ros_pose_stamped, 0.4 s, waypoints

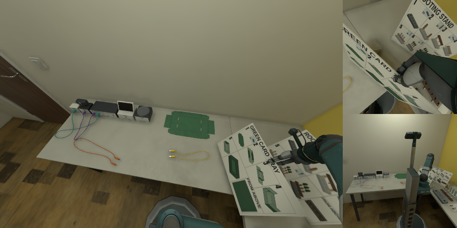R 381 477 278, -58 -16 -80, 77 21 -60, 0, tips 15 39 124, 20 52 125, 3 52 125. Base. Head 100 54. Camera -73 245 877, -10 58 -81, 98 17 0
pose: {position: {x: 0.3815, y: 0.4768, z: 0.2779}, orientation: {x: -0.576, y: -0.753, z: 0.253, w: 0.193}}
gripper: {position: 0.0000}
thumb: {thumb_x: 0.0152, thumb_y: 0.0393, thumb_z: 0.1240}
index: {index_x: 0.0204, index_y: 0.0517, index_z: 0.1252}
middle: {middle_x: 0.0030, middle_y: 0.0515, middle_z: 0.1251}
base: {forward: 0.0000, left: 0.0000, turn_left: 0.000}
head: {pan: 1.745, tilt: 0.944}

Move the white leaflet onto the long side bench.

pose: {position: {x: 0.4024, y: 0.4820, z: 0.2619}, orientation: {x: -0.576, y: -0.753, z: 0.253, w: 0.193}}
thumb: {thumb_x: 0.0182, thumb_y: 0.0693, thumb_z: 0.1090}
index: {index_x: 0.0187, index_y: 0.0319, index_z: 0.1153}
middle: {middle_x: 0.0042, middle_y: 0.0435, middle_z: 0.1211}
base: {forward: 0.0001, left: 0.0000, turn_left: 0.000}
